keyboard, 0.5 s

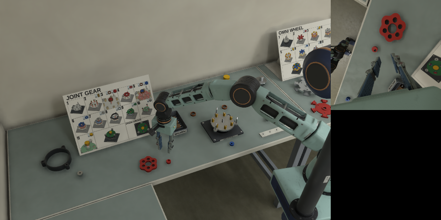R -29 1166 1029, 0 100 1, -90 -1 43, 38. Base. Camera 1224, -2 67 74, 100 2 0

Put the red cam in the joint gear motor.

> d15 f11 s40 q9
